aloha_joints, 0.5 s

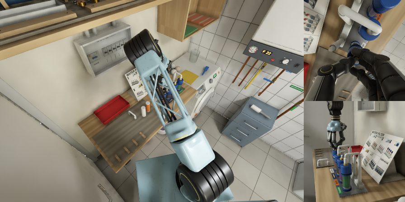R joints -21 59 -37 93 46 45 84, 778 -54 188, -1 -1 -100, -52 -85 1, 6, tips 0 -10 175, 30 0 175, 0 20 178, -30 -2 174. Torso joints 780. Camera 14 190 1045, 61 -12 -78, -19 -98 0
[-0.366, 1.027, -0.652, 1.620, 0.806, 0.790, 1.469, 0.04, 0.000, -0.010, 0.175, 0.030, 0.000, 0.175, 0.000, 0.020, 0.178, -0.030, -0.002, 0.174, 0.780]

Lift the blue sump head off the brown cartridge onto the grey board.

[-0.231, 0.946, -0.440, 1.642, 0.573, 0.684, 0.635, 0.00, 0.000, 0.004, 0.169, 0.030, 0.000, 0.175, 0.000, 0.005, 0.173, -0.030, -0.003, 0.174, 0.780]
